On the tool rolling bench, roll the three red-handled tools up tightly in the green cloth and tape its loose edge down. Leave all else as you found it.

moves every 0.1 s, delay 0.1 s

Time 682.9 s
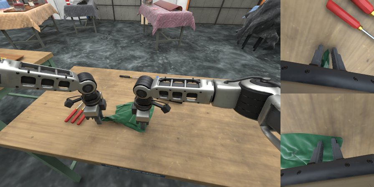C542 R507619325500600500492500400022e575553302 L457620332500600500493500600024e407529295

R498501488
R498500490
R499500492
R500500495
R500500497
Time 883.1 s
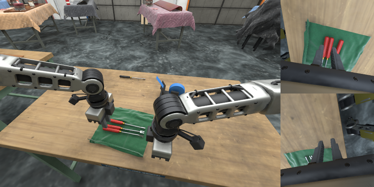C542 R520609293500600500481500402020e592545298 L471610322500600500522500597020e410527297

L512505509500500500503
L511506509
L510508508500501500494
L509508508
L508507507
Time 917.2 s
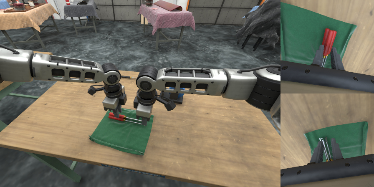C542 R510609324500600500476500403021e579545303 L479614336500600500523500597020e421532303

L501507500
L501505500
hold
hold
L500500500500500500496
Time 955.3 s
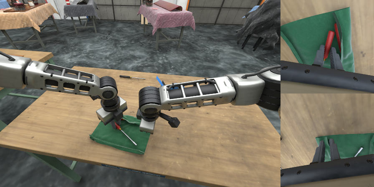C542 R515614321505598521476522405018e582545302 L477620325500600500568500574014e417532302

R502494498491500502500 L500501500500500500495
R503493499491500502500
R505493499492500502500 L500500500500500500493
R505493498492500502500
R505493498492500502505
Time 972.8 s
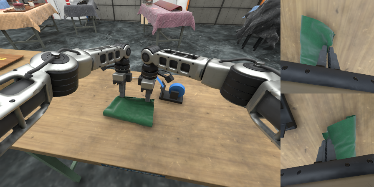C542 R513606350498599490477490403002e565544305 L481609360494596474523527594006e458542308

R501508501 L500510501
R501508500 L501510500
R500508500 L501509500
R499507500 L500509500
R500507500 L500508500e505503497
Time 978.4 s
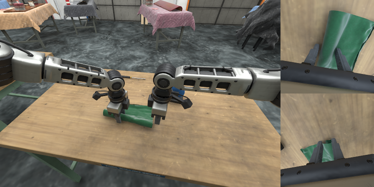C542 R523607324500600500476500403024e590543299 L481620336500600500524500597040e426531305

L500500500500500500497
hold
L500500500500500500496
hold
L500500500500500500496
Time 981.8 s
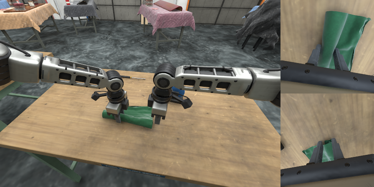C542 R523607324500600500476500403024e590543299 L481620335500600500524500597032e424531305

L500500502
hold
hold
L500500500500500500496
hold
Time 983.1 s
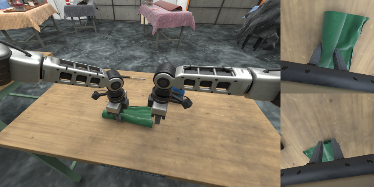C542 R523607324500600500476500403024e590543299 L481620336500600500524500597036e424531305

L499500499
hold
L496499500
L493499501
L491500502499500500500
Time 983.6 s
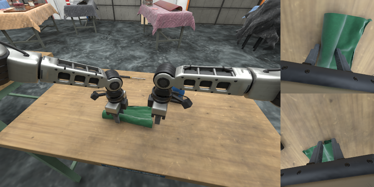C542 R523607324500600500476500403024e590543299 L479620336500600500524500597042e423531304

L489500503499500501505
L491500503
L493500502499500500496
L496501501
L499502501499500500500
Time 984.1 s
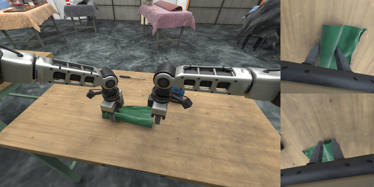C542 R523607324500600500476500403024e590543299 L475620337500600498523502597044e421532303

L500503500499500500500
L500503500499500501500
hold
L500502500499500500504
hold
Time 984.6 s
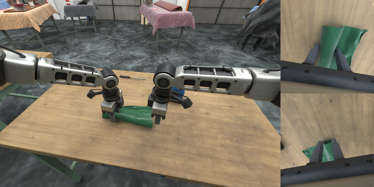C542 R523607324500600500476500403024e590543300 L475621337499600497524503597043e421532304

L500502501500500500508
L500502502
L500502503499500500503
L500501503
L500501502500499500504
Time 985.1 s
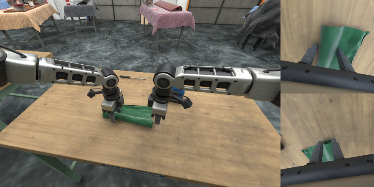C542 R523607324500600500476500403024e590543300 L475620338500600496524504597054e422533304

L500502501
L500502501
hold
hold
hold
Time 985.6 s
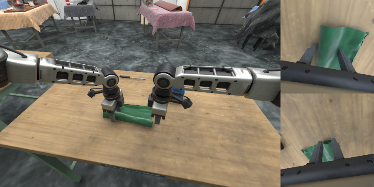C542 R523607324500600500476500403024e590543300 L475620339500600497523503597058e422533304

L500500499501501500500
L501499499503501500503
L504499499502500500503
L508499498501500500494
L510500497e508497503
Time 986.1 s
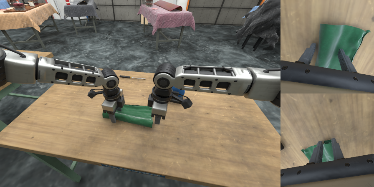C542 R523607324500600500476500403024e590543299 L477620338500600500524500597055e422532304

L511500497500500500496
L508500498
L504500498499500499497
L502500498
L501500497500500500496
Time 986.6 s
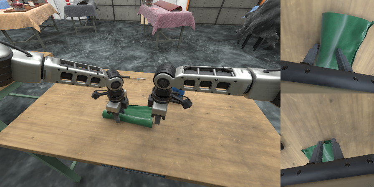C542 R523607324500600500476500403024e590543299 L480620337501600499524500597048e425532305

L501500496
L500500497500500500497
L500500498
hold
L500500499
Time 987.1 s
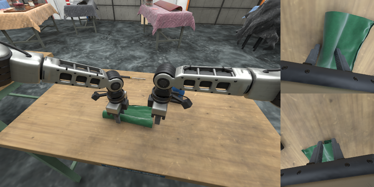C542 R523607324500600500476500403024e590543299 L481620336500600499524500597041e424532305

L500500499500500500497
L500500500500500500507
L500500501500500500496
L501500501
L501501501
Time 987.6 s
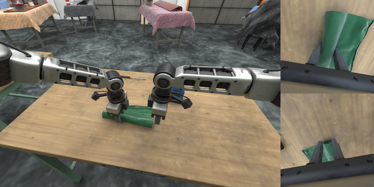C542 R523607324500600500476500403024e590543299 L481620336500600500524500597034e425532305

hold
hold
L500500500500500500497
L500500501
L500500501500500500496
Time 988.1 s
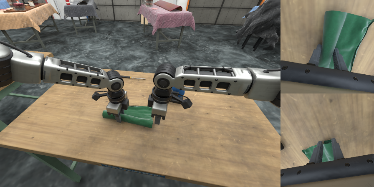C542 R523607324500600500476500403024e590543299 L481621336500600499524500597031e425532305

hold
hold
L500499500
hold
L500500500
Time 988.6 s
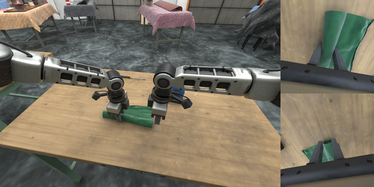C542 R523607324500600500476500403024e590543299 L481620336500600499524500597030e425532305

hold
hold
hold
hold
hold
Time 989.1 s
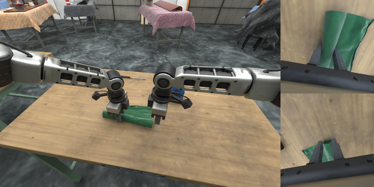C542 R523607324500600500476500403024e590543299 L481621336500600499524500597030e425532305

hold
L500500500500500500504
hold
hold
hold
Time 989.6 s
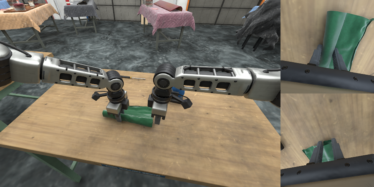C542 R523607324500600500476500403024e590543300 L481620336501600500524500597029e425532305

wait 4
L500501500
hold
L500499500
L500497500
L500496500
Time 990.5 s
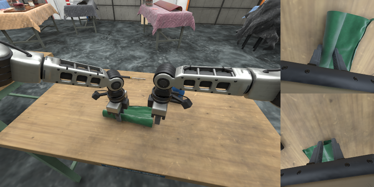C542 R523607324500600500476500403024e590543299 L481620336500600500524500597027e425531305

L500496500
L500496500
L500496500
hold
hold
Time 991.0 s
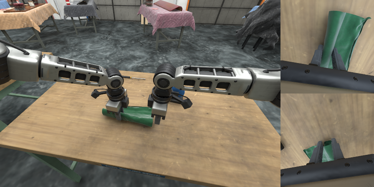C542 R523607324500600500476500403024e590543299 L481618336500600499524500597025e424531305

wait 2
L500501500
L500502500
L499502500
L499502500500500500514
L500502500500500500503
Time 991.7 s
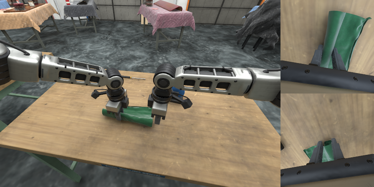C542 R523607324500600500476500403024e590543299 L481619336500600500524500597039e424531305

hold
L500502500
L500504500
L500504500
L500505500
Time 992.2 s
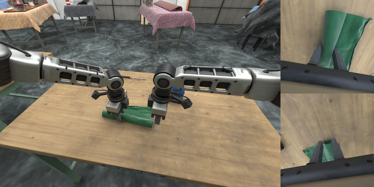C542 R523607324500600500476500403024e590543300 L481620336500600499524500597030e424532305

hold
hold
L499502500500500500494
hold
L500502500
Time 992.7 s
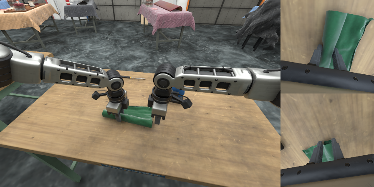C542 R523607324500600500476500403024e590543300 L481620336501600499524500597029e424532305

L500502500500500500490
L500502500500500500490
L499503500
hold
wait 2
L499503499500499501504
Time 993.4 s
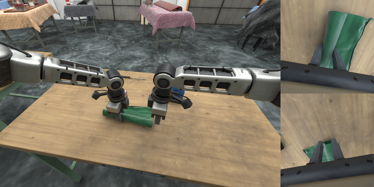C542 R523607324500600500476500403024e590543300 L481620336501600500524500597027e424532305

hold
L499503499500500500500
hold
hold
hold
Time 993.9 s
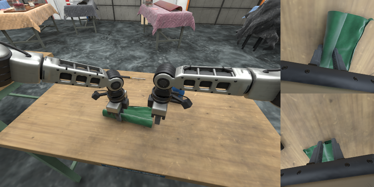C542 R523607324500600500476500403024e590543300 L481620336501600500523500597027e424532305

hold
L499502499
L499501499500500501505
L499500499
hold
L500499499
L500500499499500500505
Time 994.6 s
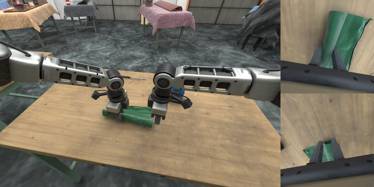C542 R523607324500600500476500403024e590543300 L481619336500600500523500597026e424532305

L500500499499500500505
L500499500
hold
L500499500
hold
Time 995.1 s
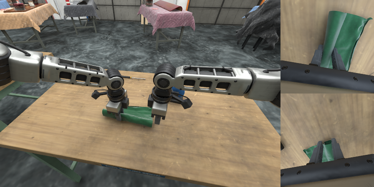C542 R523607324500600500476500403024e590543299 L481619336500600499523501597025e424531305

L500499500
hold
hold
hold
hold
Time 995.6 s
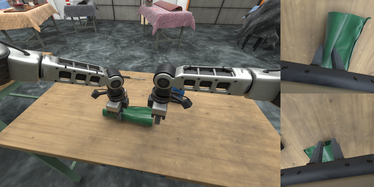C542 R523607324500600500476500403024e590543299 L481618336500600499523501597022e424531305

L499501500500500500506
hold
hold
L500501500500500500506
hold
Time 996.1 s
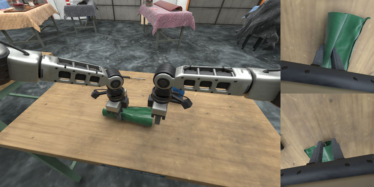C542 R523607324500600500476500403024e590543300 L481618336500600500523500597018e424531305

hold
L500502500500500500505
hold
L500502500500500500504
hold
hold
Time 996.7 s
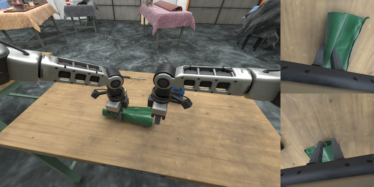C542 R523607324500600500476500403024e590543300 L481618336500600500523500597018e424531305

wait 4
L499501499
L499499499e501496500
L499498499
L500497499
L500496499
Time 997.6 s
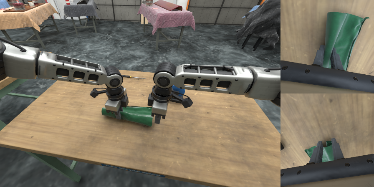C542 R523606324500600500476500403024e590543299 L480616335500600500523500597018e424528304

L500497499
L500497499
L500497498
hold
L499499500
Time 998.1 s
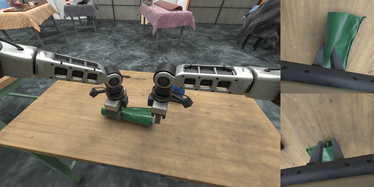C542 R523606324500600500476500403024e590543300 L480615334500600500523500597018e423528304

hold
L500499500
hold
hold
hold
L501499500
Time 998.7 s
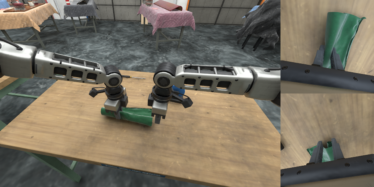C542 R523606324500600500476500403024e590543299 L480615334500600500523500597018e423528304

hold
hold
hold
L499498497
L498496493
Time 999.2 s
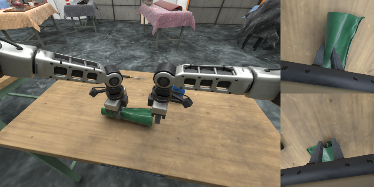C542 R523606324500600500476500403024e590543299 L480614334500600500523500597018e423527304

L498495492
L498495493
L498496493
L498496492
L498495492
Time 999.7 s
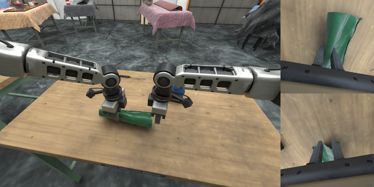C542 R523606324500600500476500403024e590543299 L479612330500600500523500597018e420525302

L498495492
L498496492
L498496493
L499497496
hold
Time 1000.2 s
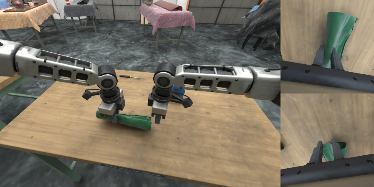C542 R523606324500600500476500403024e590543300 L478610326500600500523500597018e418524301

hold
hold
hold
hold
L499496496
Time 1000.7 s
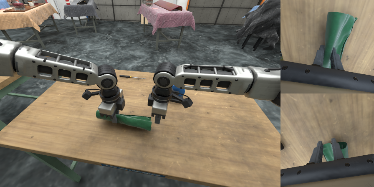C542 R523606324500600500476500403024e590543299 L478610326500600500523500597018e418524301

L498492493
L497491491
L497492490e496491497
L498491491
L498490491
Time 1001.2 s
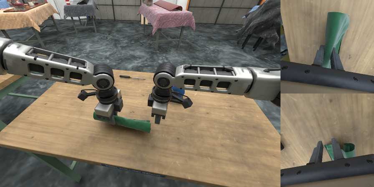C542 R523607324500600500476500403024e590543299 L477606321500600500523500597018e415521299

L497491490
L498491490
L498491491
L498491491
L498491491
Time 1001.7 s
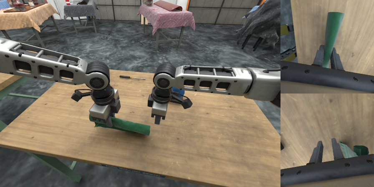C542 R523607324500600500476500403024e590543299 L476601316500600500523500597018e412518297

L498492491
L499495494
hold
hold
hold
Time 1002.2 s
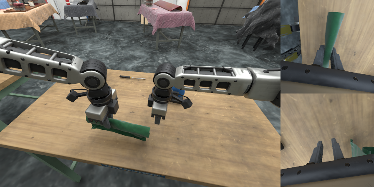C542 R523607324500600500476500403024e590543299 L476599313500600500523500597018e411517296

hold
hold
hold
hold
hold
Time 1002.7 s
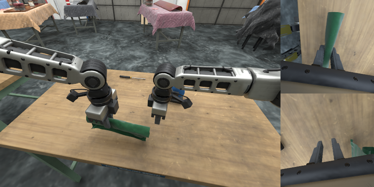C542 R523607324500600500476500403024e590543299 L476599314500600500523500597018e411517296

hold
hold
hold
hold
hold
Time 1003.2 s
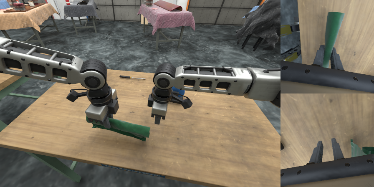C542 R523607324500600500476500403024e590543299 L476599314500600500523500597018e411517296

hold
hold
hold
hold
hold
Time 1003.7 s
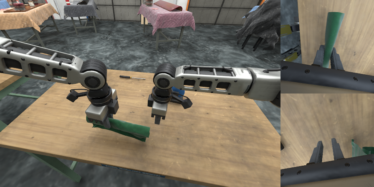C542 R523607324500600500476500403024e590543299 L476599314500600500523500597018e411517296

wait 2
L500503501
L500506502
L500507502
L501507501
L501507502
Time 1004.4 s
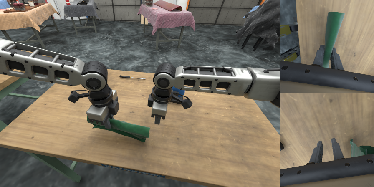C542 R523607324500600500476500403024e590543299 L476602314500600500523500597018e411519297

L501506503
L501506504
L502507504
L502507505
L501506506
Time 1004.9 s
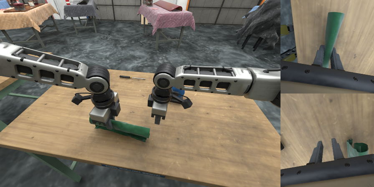C542 R523607324500600500476500403024e590543299 L476606316500600499523501597018e413521298

L502506506
L502506507
L502506508
L501505507
L501505507501500500500
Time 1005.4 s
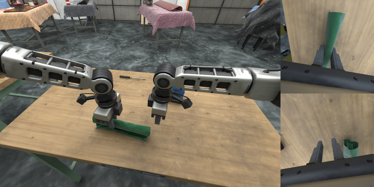C542 R523607324500600500476500403024e590543299 L477609320500600499523501597018e415524300

L502505506502500499500e504500502
L502505507502500499500
L502505507502500500500
L502505507502500500500
L502504507
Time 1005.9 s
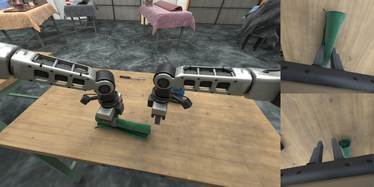C542 R523608324500600500476500403024e590543299 L478612324501600502523497597018e417525301

L501503507501500499500
L501503507502500499500
L502503507
L502503506502500500500
L502502506503500499500
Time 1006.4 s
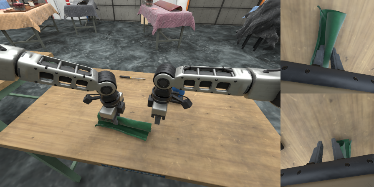C542 R523607324500600500476500403024e590543299 L479614328502600505523494597018e418526302

L502502506503500499500
L502502506502500500500
L502502507502500500500
L501502507502500499500
L501501506502500499500
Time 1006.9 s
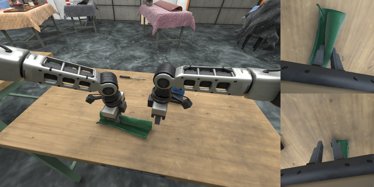C542 R523607324500600500476500403024e590543299 L480616331502599510523490597018e419527302

L501501506502500499500
L502501506502500500500
L501500504502500500500
hold
hold
